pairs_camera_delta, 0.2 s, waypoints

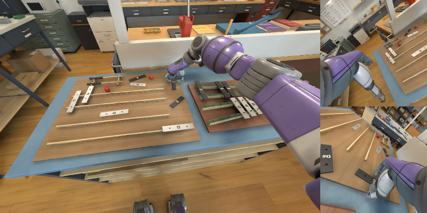R 78 -139 616, 0 61 79, -100 -3 3, 16, tips 17 25 107, 17 69 108, 6 44 74, -10 40 66. L -475 1 188, 0 62 79, 14 78 -61, 96, tips 15 12 123, 21 -106 124, 4 -106 125, -13 -107 122. Base. Head -8 52. Camera 411, 0 -62 -79

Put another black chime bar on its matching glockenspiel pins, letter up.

R: position x=+0 y=+4 z=+5 rotation rx=-0.3 ry=-0.4 rz=-0.4 thumb thumb_x=+0 thumb_y=+0 thumb_z=+0 index index_x=+0 index_y=+0 index_z=+0 middle middle_x=+0 middle_y=+0 middle_z=+0 ring ring_x=+0 ring_y=+0 ring_z=+0 | L: position x=+0 y=+0 z=+0 | base forward=+0 left=+0 turn_left=+0.0
